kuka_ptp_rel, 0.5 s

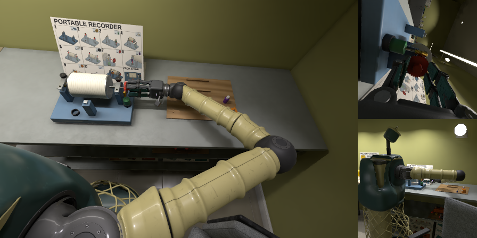R joints 85 54 72 109 5 -52 -24, 614 -40 125, -29 96 0, 0 0 100, 44. Torso joints 631. Base. Camera 156 -325 752, 51 4 -86, 27 -96 11

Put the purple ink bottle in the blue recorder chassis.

PTP_REL {A1 7.31, A2 4.69, A3 -5.09, A4 -4.41, A5 -8.95, A6 -6.80, A7 5.88}
SET_torso({t1 1.1})
